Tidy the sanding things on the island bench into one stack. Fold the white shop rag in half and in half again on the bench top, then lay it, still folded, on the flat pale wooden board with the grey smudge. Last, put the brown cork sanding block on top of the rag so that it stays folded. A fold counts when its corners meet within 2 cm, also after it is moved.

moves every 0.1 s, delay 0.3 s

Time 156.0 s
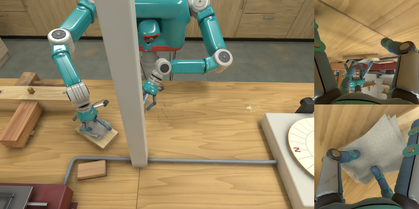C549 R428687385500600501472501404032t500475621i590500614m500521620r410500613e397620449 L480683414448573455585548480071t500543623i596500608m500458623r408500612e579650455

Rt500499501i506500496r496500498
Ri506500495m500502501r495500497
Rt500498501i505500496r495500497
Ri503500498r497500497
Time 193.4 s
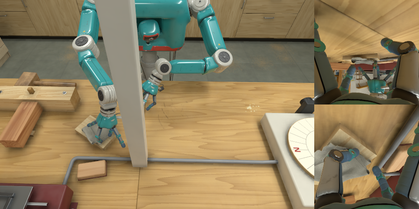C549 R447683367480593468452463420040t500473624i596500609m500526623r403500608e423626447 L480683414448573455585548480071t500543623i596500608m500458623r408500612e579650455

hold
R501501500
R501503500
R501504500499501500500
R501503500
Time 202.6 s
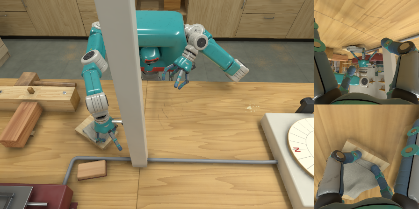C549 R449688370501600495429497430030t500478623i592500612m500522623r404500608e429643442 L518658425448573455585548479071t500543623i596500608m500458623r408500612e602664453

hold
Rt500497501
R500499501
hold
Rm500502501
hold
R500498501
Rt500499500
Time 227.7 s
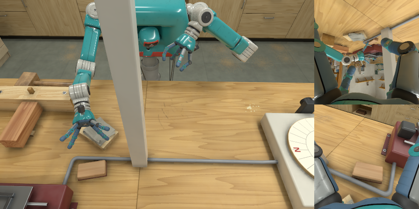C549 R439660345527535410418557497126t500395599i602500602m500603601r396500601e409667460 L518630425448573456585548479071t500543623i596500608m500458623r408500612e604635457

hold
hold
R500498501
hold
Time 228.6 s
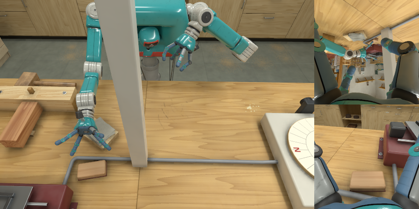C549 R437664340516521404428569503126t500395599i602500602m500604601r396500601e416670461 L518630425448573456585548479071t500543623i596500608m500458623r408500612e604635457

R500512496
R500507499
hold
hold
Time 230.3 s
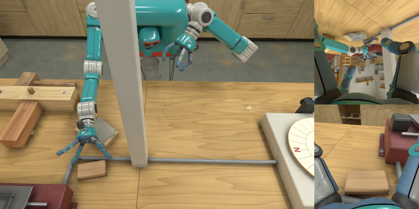C549 R437672335516521404428569503126t500395599i602500602m500604601r396500600e418666458 L518630425448573456585548479071t500543623i596500608m500458623r408500612e604635457

R501499500t500505505i496500504m500493507r506500506
R501500500t500512509i491500507m500488510r512500510
R501501500t500510508i492500506m500490508r513500510
R500501499t500503501i496500502m500497502r513500509
R500502500i500500499m500501498r512500509
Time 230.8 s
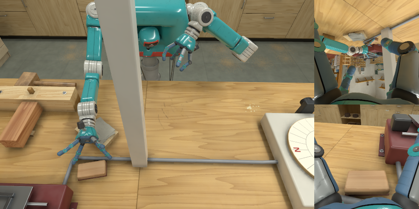C549 R437672335516521404428569503126t500397601i601500604m500602602r398500602e418666458 L518630425448573455585548479071t500543623i596500608m500458623r408500612e604635457

R500503500t500498496i505500495m500505494r512500508
R500504501t500506503i514500486m500515486r513500508
R500504501t500508506r514500506
R499504501t500512509r512500505
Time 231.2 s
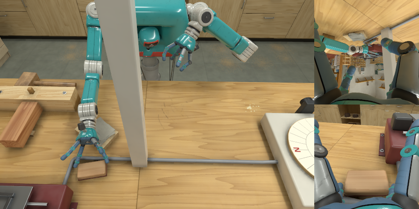C549 R438673334516521403428569503126t500408611i590500614m500590614r413500615e419665458 L518630425448573456585548479071t500543623i596500608m500458623r408500612e604635457

R499501501t500512508r504500503
R499499501t500512507r503500501
Rt500511504
Rt500499499i500500501m500500501r507500502
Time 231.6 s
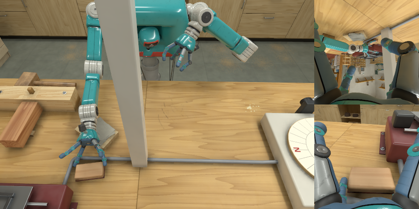C549 R438676334516521403428569503126t500418618i601500604m500602603r428500622e419665458 L518630425448573456585548479071t500543623i596500608m500458623r408500612e604635457

R500498501t500502500i494500506m500494506r515500504
Rt500508502i488500511m500488511r525500504
R500498501500499500500r520500503
Ri492500507m500491508r512500501
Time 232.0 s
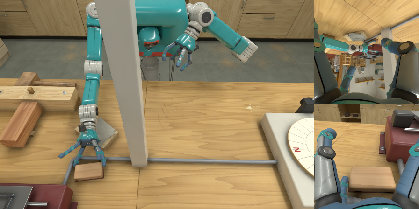C549 R438676334516521403428569503126t500428622i602500603m500602603r431500624e419665458 L518630425448573456585548479071t500543623i596500608m500458623r408500612e604635457

Rt500505502i493500505m500492506r507500500
Rt500505502i493500505m500492506r506500500
Rt500506502i492500505m500491505r506500499
Rt500507501i490500505m500489505r506500499
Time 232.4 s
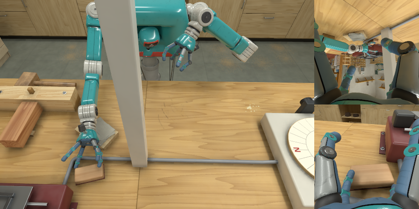C549 R437676334516521404428569503126t500435624i590500614m500591613r453500628e418665458 L518630425448573456585548479071t500543623i596500608m500458623r408500612e604635457

Rt500491497i496500501m500496501r473500496
Ri487500504m500489503
Ri490500503m500491503
R500498501
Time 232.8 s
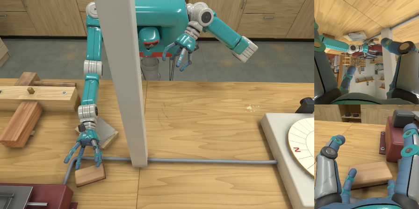C549 R438676334516521404428569503123t500443626i580500620m500579620r460500627e418665458 L518630425448573456585548479071t500543623i596500608m500458623r408500612e604635457

Rr493500497
R501499501r493500498
R501494501r492500497
R500489501t500497500i503500500m500501500r488500497
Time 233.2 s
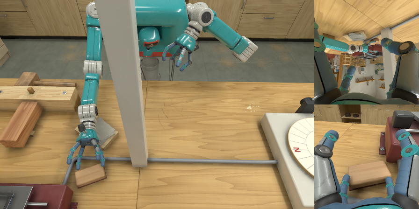C549 R437675334516521404428569503126t500431623i570500623m500571623r436500625e418665458 L518630425448573455585548479071t500543623i596500608m500458623r408500612e604635457

R499485499499497500500t500489496i511500496m500510496r486500494
R497486497499493500500t500481490i519500490m500519490r482500490
R497490496500490500500t500479485i522500486m500523486r481500487
R495495496501491500500i516500489r486500490
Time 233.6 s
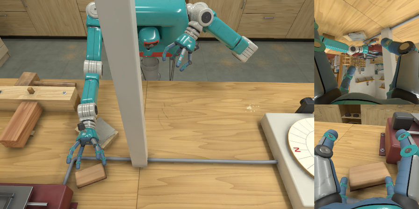C549 R438673334517521404428569503126t500428623i572500623m500571623r426500622e418665458 L518630425448573456585548479071t500543623i596500608m500458623r408500612e604635457

R495499497500493500500
R496500499500495500500t500498498
R497500500m500501499e494491497
R500500501e497495498
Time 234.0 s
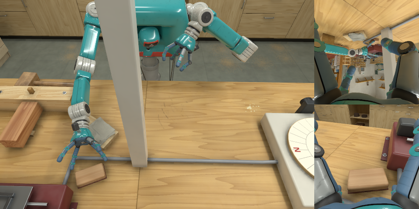C549 R436670332528521406428569494126t500407609i593500610m500593610r407500610e410658454 L518630425448573456585548479071t500543623i596500608m500458623r408500612e604635457

R500500501e499499499
hold
hold
hold
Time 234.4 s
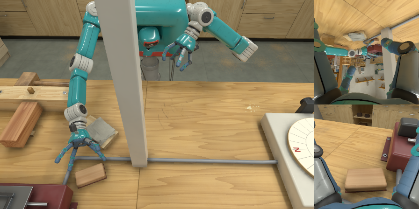C549 R436671332531521407428569491126t500405607i595500609m500595609r405500609e407654453 L518630425448573455585548479071t500543623i596500608m500458623r408500612e604634457

hold
R501497501 L500498501
Re497508500 L500497501e499502497
Re495514500 Le497504495
Re495518500 Le497505494
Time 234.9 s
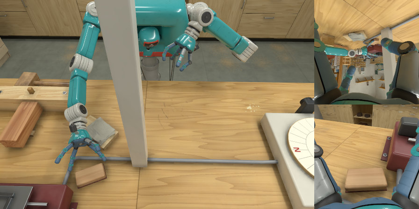C549 R435671332531521407428569491126t500405607i595500609m500595609r405500609e407654453 L518630425448573456585548479071t500543623i596500608m500458623r408500612e604635457

Re496516499 Le497505494
Re496516499 L500499501e497505495
R499498501e497513499 Le497505496
Re498508499 L500499501
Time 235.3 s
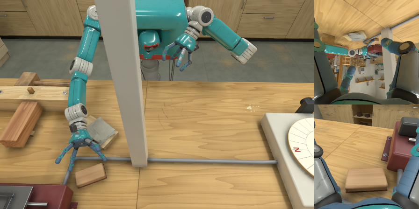C549 R436671332531521407428569491126t500405607i595500609m500595609r405500609e406659453 L518630425448573456585548479071t500543623i596500608m500458623r408500612e603636456

hold
hold
hold
hold
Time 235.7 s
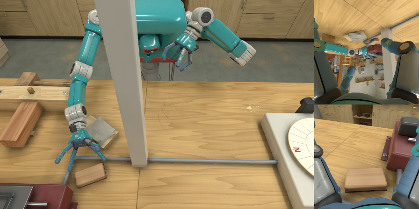C549 R435671332531521407428569491126t500405607i595500609m500595609r405500609e404665452 L518630425448573456585548479071t500543623i596500608m500458623r408500612e601638454

R501500501
R501501500500499500500
R501503499
R501503498
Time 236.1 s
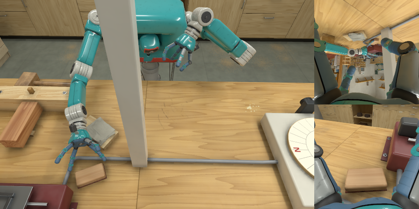C549 R435671332531521407428569491126t500405607i595500609m500595609r405500609e404665452 L518630425448573456585548479071t500543623i596500608m500458623r408500612e601638454

R502504499
R502503499
R501503498
R501502497
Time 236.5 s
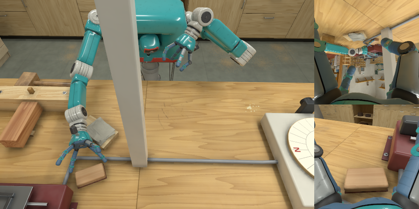C549 R436673331532521408428569491126t500405607i595500609m500595609r405500609e405664452 L518630425448573456585548479071t500543623i596500608m500458623r408500612e601638454

R501503497
R501502498
R501501498
R502500498
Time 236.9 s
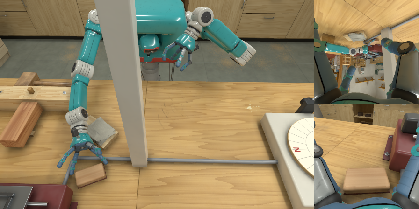C549 R437675329532521408428569491126t500405607i595500609m500595609r405500609e407662451 L518630425448573456585548479071t500543623i596500608m500458623r408500612e601638454

R502500498
hold
R500498500
hold
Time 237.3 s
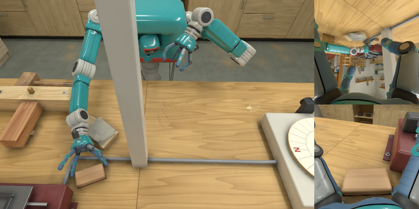C549 R437676328532521408428569491126t500405607i595500609m500595609r405500609e410660449 L518630425448573456585548479071t500543623i596500608m500458623r408500612e601638454

R500498500499500499500
hold
R500498501500500500500
hold
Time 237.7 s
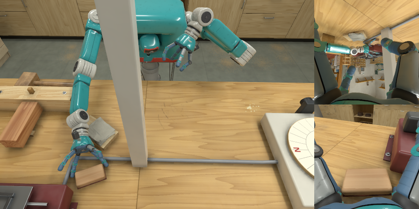C549 R437676328532521408428569491126t500405607i595500609m500595609r405500609e411659449 L518630425448573456585548479071t500543623i596500608m500458623r408500612e601638454

hold
hold
Rt500508507i492500505m500492505r508500505
Rt500513510i488500508m500487508r512500508
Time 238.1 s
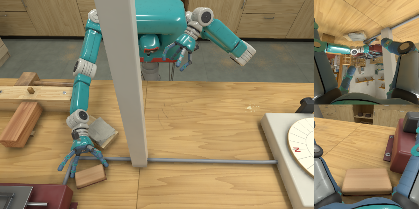C549 R437676328532521408428569491126t500405607i595500609m500595609r405500609e412659449 L518630425448573456585548479071t500543623i596500608m500458623r408500612e601638454

Rt500509507i492500506m500492506r508500506
Rt500498498i499500501m500498501r502500501
Rt500498498i497500502m500495504r506500504
Rt500500499i495500503m500493505r508500505
Rt500509505i487500506m500485508r515500508
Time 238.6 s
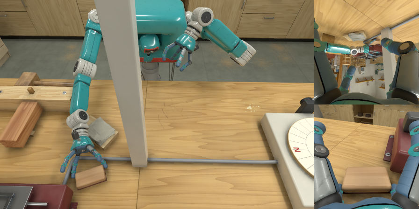C549 R437677328532521408428569491126t500415615i587500614m500589613r411500613e411659449 L518630425448573456585548479071t500543623i596500608m500458623r408500612e601638454

Rt500509505i487500505m500483508r516500508
Rt500508504i489500504m500483508r517500508
Rt500505503i492500503m500482508r518500508
Rt500496500i509500497m500495504r505500504
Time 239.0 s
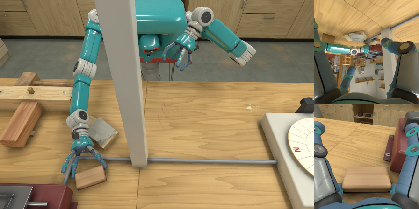C549 R437677328532521408428569491126t500416615i581500618m500588614r413500614e411659449 L518630425448573456585548479071t500543623i596500608m500458623r408500612e601638454

Rt500495499m500494504r505500504
Rm500492505r507500505
Rm500490506r509500506
Rm500489506r511500506
